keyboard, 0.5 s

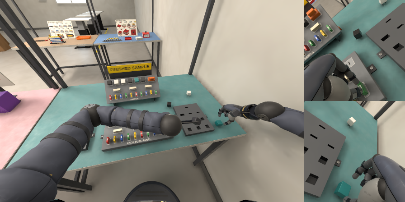R 404 482 336, 0 100 0, -6 0 100, 25, tips 15 19 124, 15 75 125, 7 43 74, -10 40 66, -22 39 60. L 81 486 286, 7 100 0, 9 0 -100, 0, tips 15 -36 125, 16 -58 126, 6 -44 74, -10 -40 66, -22 -39 59. Base. Head 0 45. Camera 554, 0 71 71, 100 0 0

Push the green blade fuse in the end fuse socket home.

L> f11
